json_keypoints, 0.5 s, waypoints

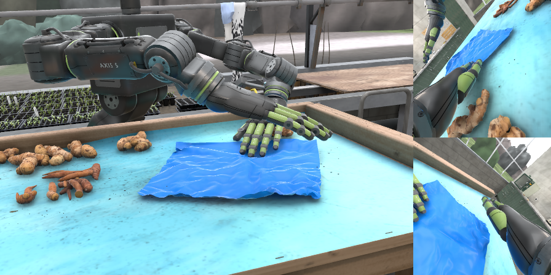R 639 -432 962, 20 7 -98, 91 36 21, 30, tips 55 104 74, 26 144 97, 4 153 102, -18 145 97, -40 123 85. L 547 -207 870, 2 -17 -99, -7 98 -17, 30, tips 55 -104 74, 27 -144 97, 4 -154 101, -18 -145 98, -40 -123 85. Camera 843 -971 1181, -48 82 -31, 87 49 -5
{"right": {"points": [615.3, -441.0, 1079.7, 616.8, -441.1, 957.1, 662.1, -423.3, 967.8], "thumb": [55.4, 103.6, 74.5], "index": [26.4, 143.8, 96.8], "middle": [4.4, 153.0, 102.3], "ring": [-17.6, 144.9, 97.4], "little": [-40.0, 122.9, 84.8]}, "left": {"points": [544.4, -186.9, 988.6, 545.6, -182.5, 866.1, 549.1, -231.7, 874.6], "thumb": [55.1, -103.7, 74.0], "index": [26.9, -143.6, 97.0], "middle": [4.3, -153.9, 101.1], "ring": [-17.7, -144.8, 97.5], "little": [-39.5, -122.7, 85.0]}}

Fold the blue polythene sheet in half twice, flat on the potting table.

{"right": {"points": [615.7, -441.1, 1079.3, 617.2, -441.0, 956.7, 662.2, -423.4, 967.3], "thumb": [54.9, 103.8, 74.5], "middle": [4.1, 152.8, 102.5], "ring": [-17.7, 145.1, 97.4], "little": [-40.1, 122.7, 84.4]}, "left": {"points": [544.5, -189.8, 985.8, 545.6, -188.7, 864.6, 548.0, -222.9, 869.2], "thumb": [55.4, -103.4, 74.6], "index": [26.9, -143.8, 97.0], "middle": [5.3, -139.7, 114.7], "ring": [-17.7, -144.2, 97.5], "little": [-39.5, -122.1, 85.8]}}
